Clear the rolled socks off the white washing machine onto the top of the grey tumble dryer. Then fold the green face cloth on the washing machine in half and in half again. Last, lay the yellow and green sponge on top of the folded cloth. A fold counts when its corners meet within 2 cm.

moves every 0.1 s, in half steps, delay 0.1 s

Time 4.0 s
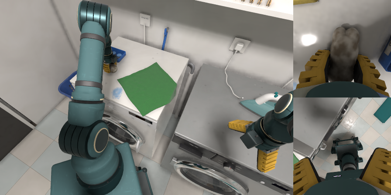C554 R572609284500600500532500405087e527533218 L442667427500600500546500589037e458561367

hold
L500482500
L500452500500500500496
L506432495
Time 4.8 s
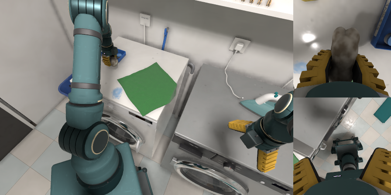C554 R572609284500600500532500405087e527533218 L447650423501600501546499589032e459550359

L519484485
hold
hold
hold
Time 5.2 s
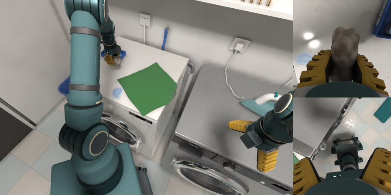C554 R572609284500600500532500405087e527533218 L451646421500600500546500589032e460545354

R498504497500496500500 L509500495500502500500
R483520491500472500500 L544500471500510500500
R468538482500444500500 L580500446500520500500
R463548475500434500500 L597498432500524500500
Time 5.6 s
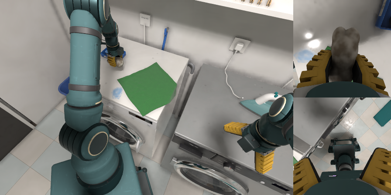C554 R570612283500600500546500411087e527532217 L457646416501600500550500586032e461544352

R460548475500432500500 L600500430498522501500
R457548478500430500500 L600502430498524501500
R460548478500434500500 L595500434500524500500
R460548478500434500500 L597500432500522500500
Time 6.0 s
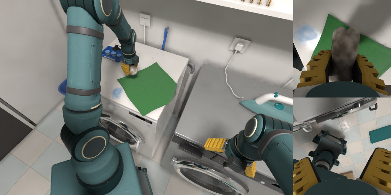C554 R561623278500600500584500446087e528532213 L479646401500600500565500576032e464538344

R463544478500436500500 L600502430500522500500
R479526486500462500500 L597502432500524500500
R492508496 L598500431499524498500e525496486
L601500431499524498500e530498487
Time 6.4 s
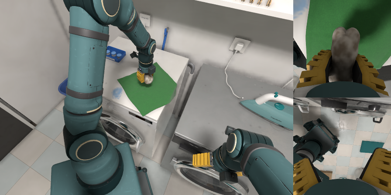C554 R555631274501600500598499480087e529532210 L501647385500600500578500563032e469535339

L598502434500522500500e539502485
L600502430500524500500
L597500432499524498500
L598500431499522498500
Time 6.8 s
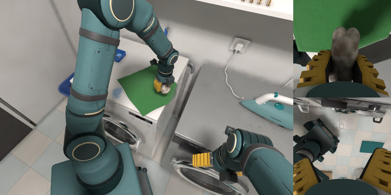C554 R555631274500600500598500480087e529532210 L523647370500600500588500547032e478535335

L597502432500522500500
L600502433500524500500
L602500429500524500500
L600500430500524500500
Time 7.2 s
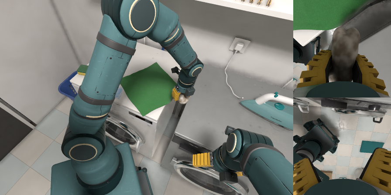C554 R555631274501600500598499480087e529532210 L545647355500600500595500531032e490537331

L595504434499524498500
L592520436499524498500
L580538446500518500500
L550564466500510500500
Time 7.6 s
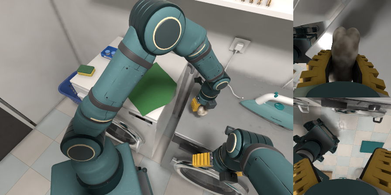C554 R555631274501600500598499480087e529532210 L565650340500600500599500514032e503543325

L519580488
L502576499
L498552501
L498526501
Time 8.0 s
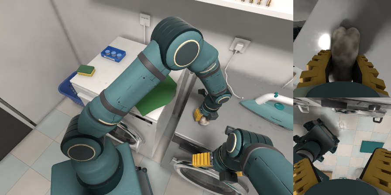C554 R555631274501600500598500480087e529532210 L570665337500600500599500511032e515552324

hold
hold
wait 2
L500500500500500500537
hold
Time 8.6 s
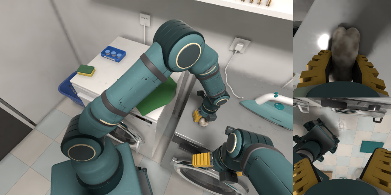C554 R555631274500600500598500480087e529532210 L570667337500600500599500512032e517554324

hold
hold
hold
hold
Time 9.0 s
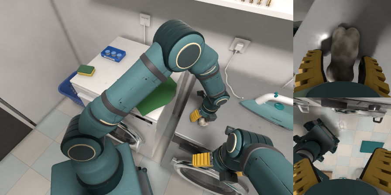C554 R555631274500600500598500480087e529532210 L570667337500600500599500512069e517554324

hold
hold
R465514537502488499460 L500458500
R428526574500476497460 L498416501
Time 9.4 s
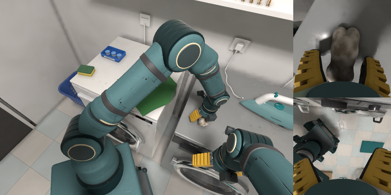C554 R554631275501600500598499480087e529532210 L570666337500600500599500512070e517554324

R412530589501470494460 L486400508
R413530590501470494500 L471410515
R416530588501472494500 L445442530500494500500e432456517
R416530588502472496461 L414474546500488500500
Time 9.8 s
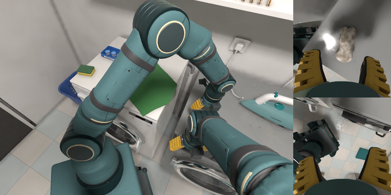C554 R536638294504600501600496502069e528535226 L566646339501600500599499512070e505543323

R413530590504470495500 L397496557500488500500
R413530587504470495500 L396506555500488500500
R418530584502472496500 L399508553500488500500
R421530584501472494500 L399508553500490500500
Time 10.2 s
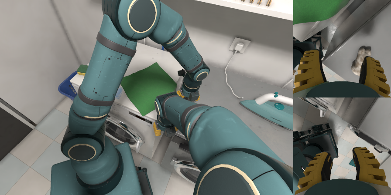C554 R517644313507600503597492524041e523540246 L544646351501600500598499522070e490536329

R415532589502472493500 L396510555500488500500
R413530587504472495500 L396510555500488500500
R417530585502472496500 L398510554500488500500
R426528580502472496500 L398508554500488500500
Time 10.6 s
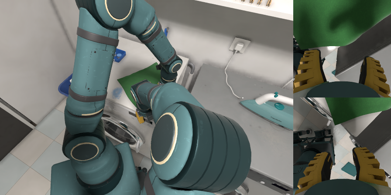C554 R499651332511599506589488544041e514549264 L521648364502600500595498530070e478533333

R452516550502484496500 L399508556500488500500
R485504517 L398508554500488500500
L396508553503488500500
L399510553503490500500
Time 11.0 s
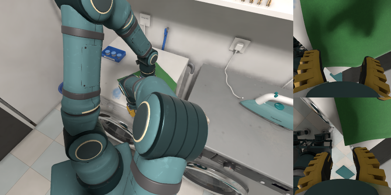C554 R490654341512599507584486553041e507556274 L498650376502600501592498539070e467533336

R500500500 L396510555500488500500
L399510556500488500500
L399508556500488500500
L396510555500488500500
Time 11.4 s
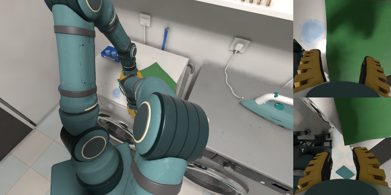C554 R490654341512599507584486552041e507556273 L476652388503600501589497546070e459534340

L399510553500490500500
L402508550502490499500
L441504531
L480502510
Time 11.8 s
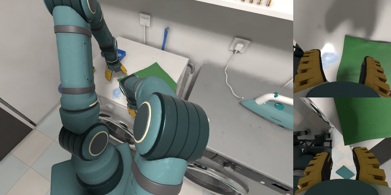C554 R490654341512599507584486552041e507556273 L455653399504600502585496553070e455538346

hold
hold
R507530512500498500500 L512530503500498500470
R513560523 L524560504
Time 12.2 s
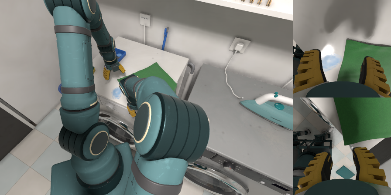C554 R490655341512599508584486553041e507556273 L454654399504600502585496553070e454538346

R514566525 L523566507
R509554515 L515554503
R502540506 L504540499
R501534502e504524512 L503534500
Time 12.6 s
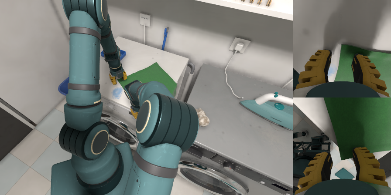C554 R493668345512599507584486553041e508565280 L458667400503600502584496554042e458546355

R501520502 L501520502
hold
hold
R506506505498500501460 L509508505498500501460
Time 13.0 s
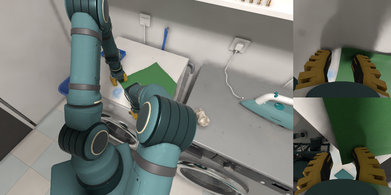C554 R493670346513599508583485553041e508567281 L459670400504600502584496554042e459548357

R515502509498500501460 L515504509498500501460
R519502511498500501460 L520504512500500500460
R517502509498500501463 L519504511500500500465
R513502507 L509504505
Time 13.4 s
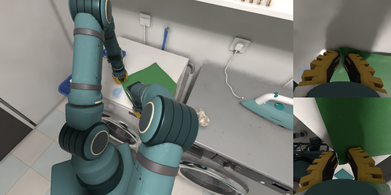C554 R494670347512599507583486554014e509568281 L462669402503600502584496554004e461549357

hold
hold
hold
R504506502500500500500
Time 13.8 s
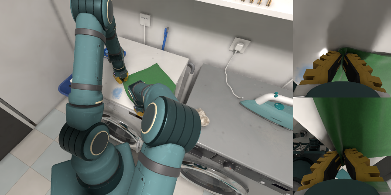C554 R496670348512599508583486553002e510569281 L462669403503600502584496554002e461549357

hold
hold
hold
hold
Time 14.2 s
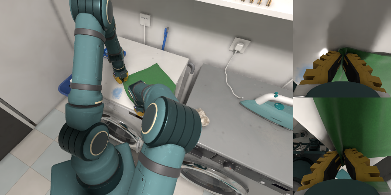C554 R496670348511599508583486554002e510569281 L462669403503600502584496554002e461549357

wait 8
R487502493499496498500 L475500487500496500500
R468496485499492498500 L451496472500490500500
R453492478500490500500 L437492465500490500500
R456488479500490500500 L436488463500490500500
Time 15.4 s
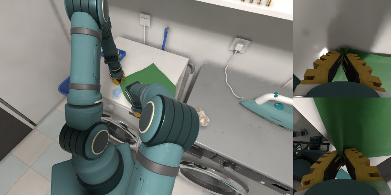C554 R492669346511599508581486557002e509567281 L456669399503600502582496558002e458547356

R462486481500490500500 L443488466500490500500
R460488481500490500500 L441488467498490501500
R458488479500490500500 L441488467498490501500
R457488480500490500500 L440488465500488500500
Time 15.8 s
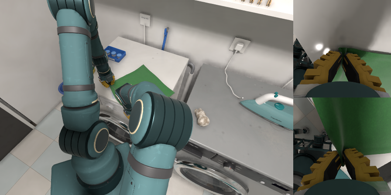C554 R483666341511599509576486563002e504563279 L442666391503600502577496563002e451543352

R460488481500490500500 L443488469500490500500
R464490483500490500500 L447488470500492500500
R477494490 L467494480500494500500
R492498496
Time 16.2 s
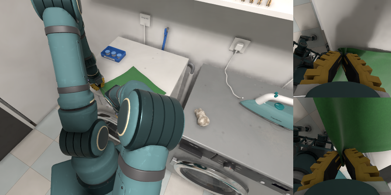C554 R474664337511599510572485568002e500559278 L430663384503600503572496569002e445540348

R500500500498500501500
hold
hold
hold
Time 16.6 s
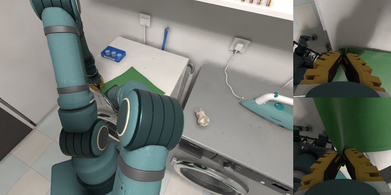C554 R474664337510599510572486568002e500559278 L430663384503600503572496569002e444540347

hold
L500500500
hold
hold
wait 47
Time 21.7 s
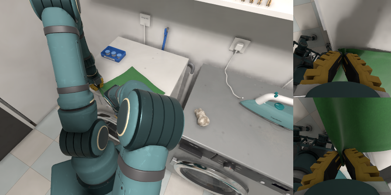C554 R474664337510599510572486568002e500559278 L430663384503600503572496569002e444540347

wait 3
R510474510 L510474510
R522446518498500501500 L522448521498500501500
R532438525 L531440527
R537446532498500501500 L536446533
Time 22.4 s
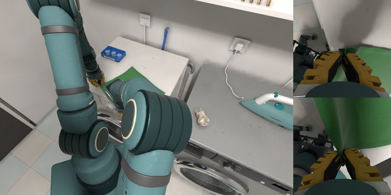C554 R477656340510599509572487568002e502557276 L433656387502600502572497569002e446537344

R541454539497500502500 L541454539
R547460544497500502500 L547460544498500501500
R551472546498500504500 L550472545
R555480548498500504500 L554482547
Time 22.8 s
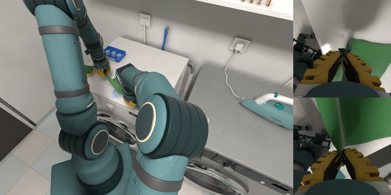C554 R487646349508599508572489568002e508558275 L443646396502600502572498569002e448534340

R555492551497500502500 L558492551
R555502551497500502500 L558502551498500501500
R555514551 L555514551
R552520548498500501500 L552520548e528530539
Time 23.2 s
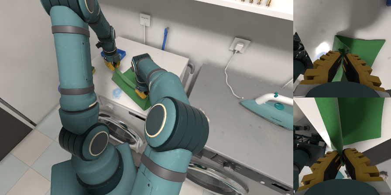C554 R499645360505600505572492569002e512566279 L455645407501600501572499569002e453537345

R533516530 L533514530500500500500e514520525
hold
L499498498
hold
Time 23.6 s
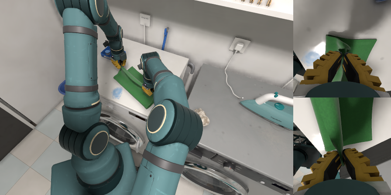C554 R505648365505600504572493569002e513575283 L461648412501600500572499569002e457541350

hold
R500502500
hold
L500500500
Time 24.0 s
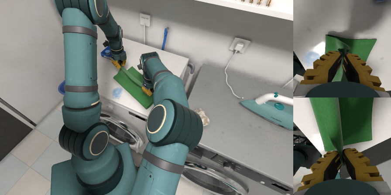C554 R505648365505600505572493569002e513574283 L461648412501600501572499569002e457541350

hold
hold
hold
hold
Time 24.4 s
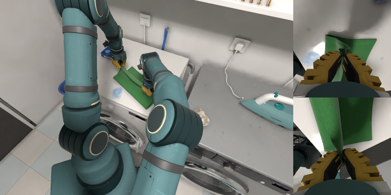C554 R505648365505600505572493569002e513574283 L461648412501600501572499569002e457541350

hold
hold
hold
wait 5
R521520517498500501500 L522518518
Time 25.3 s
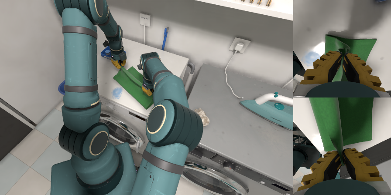C554 R505648365505600505572493569002e513574283 L461648412501600501572499569002e457541350

R540538535498502504500 L541538537498502501500
R546552540496502505500 L549552543
R540548535497502502500 L541548537498502501500
R526542523 L528540524
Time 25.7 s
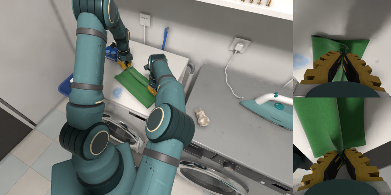C554 R513656372502600503573497568002e513585287 L469656420500600499573500568002e463548357

R517538515 L519536515
R515540513 L515538513
R514536512 L511538511
R506522505 L506522508
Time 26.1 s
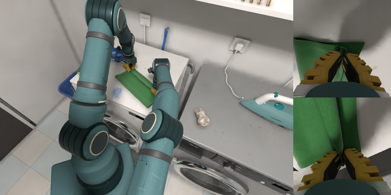C554 R517665375502600502574497568002e509599291 L473664423500600499573501568002e467556362

hold
hold
hold
L500502500
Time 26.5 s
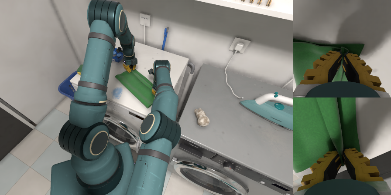C554 R517667376503600502574496568002e509602292 L474666424500600500573500568002e468558364

hold
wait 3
R500500500500500500540 L500500500500500500540
R500500500500500500540 L500500500500500500540
R500500500500500500540 L500500500500500500540
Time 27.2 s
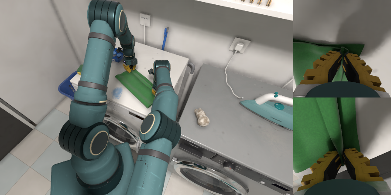C554 R517667376503600503574496568002e509602292 L474666424500600500573500568001e468558364

R500500500500500500540 L500500500500500500540
R500500500500500500540 L500500500500500500536
R500500500500500500534
hold
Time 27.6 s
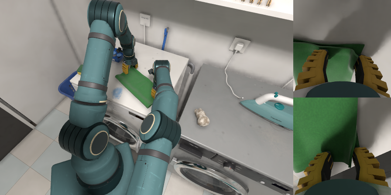C554 R517667376503600503574496568048e509602292 L474666424500600500573500568051e468558364

hold
hold
R508478507 L506480505
R518450514 L515452513
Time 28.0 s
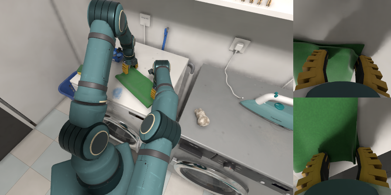C554 R518666376503600502573496568051e509602292 L474666424500600499573500568052e468558364

R524430502 L514430515
R525426483 L506424508
R524438479 L504438502
R513472487 L502470499
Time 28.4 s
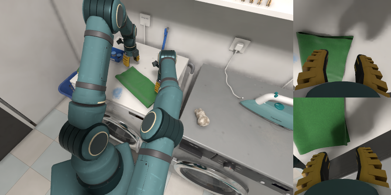C554 R523651375503600503574496568051e509597291 L477651426500600500573500568052e468553360

hold
R498502501
L500500500
hold
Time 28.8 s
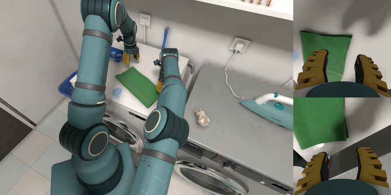C554 R524650374503600503574496568051e512593289 L477649426500600500573500568052e467551358

hold
hold
R500500503 L500502500
hold
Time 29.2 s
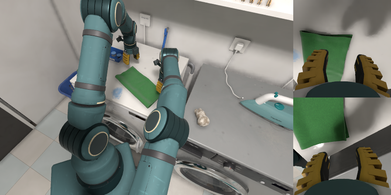C554 R524650374503600503574496568051e512593289 L477649426500600500573500568052e467551358

hold
L500500503
hold
R502500496 L499500498500504500500
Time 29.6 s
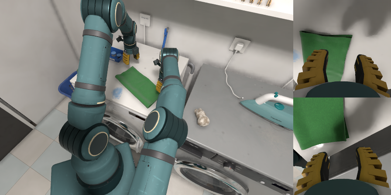C554 R524650374503600503574496568051e511594290 L476649426500600500573500568052e467551358

R509496475500506500500 L495500496502516499500
R516490452500512500500e559432459 L492500496500530497500
R519486442500514503500 L491498495500536497500
R521486433500514503500 L486500495500542497500
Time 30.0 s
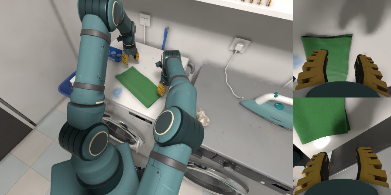C554 R526648367503600502577496563051e518585285 L475649426501600500583499556052e466551358

R527484414498520501500 L482500493499554496500
R531480397498524501500 L480500490499564496500
R532478391498524501500 L479500489501568494500
R535478389498526501500 L478500492501570494500
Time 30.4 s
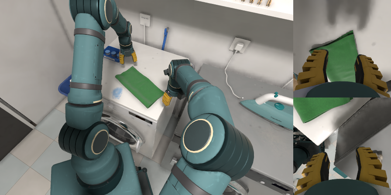C554 R532645348503600502586497551051e529568270 L471650424504600498599496516052e461550358

R533478393500526503500 L478500492501568494500
R533478393500526503500 L480502490499568496500
R533478393497524502500 L480500490499568496500
R535478392497524502500 L480500490501568494500
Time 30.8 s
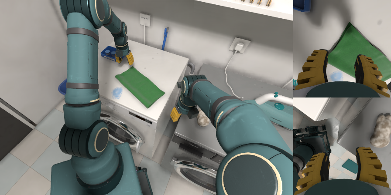C554 R539640324502600502594498533051e535553251 L467650422506600496593493464052e455549358

R535478392498526501500 L478500492501568494500
R535478392498526501500 L482500493499558496500
R535478395498524501500 L492500496499530498500
R535478395497524502500e494468411
